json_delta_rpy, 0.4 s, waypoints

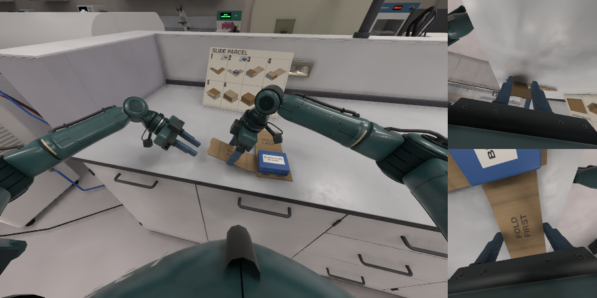R 478 10 954, 3 42 -91, -100 5 -1, 83. L 484 137 955, -3 -77 -64, 100 -4 0, 36. Base. Camera 112 7 1302, 73 6 -68, 8 -100 0

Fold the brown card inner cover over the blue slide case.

{"right": {"position": {"x": -1.1, "y": -14.1, "z": 17.3}, "rotation": {"roll": 12.7, "pitch": -0.3, "yaw": 0.1}, "grip": 0.73}, "left": {"position": {"x": -1.3, "y": -31.8, "z": 3.0}, "rotation": {"roll": -0.5, "pitch": 0.0, "yaw": 0.0}}}
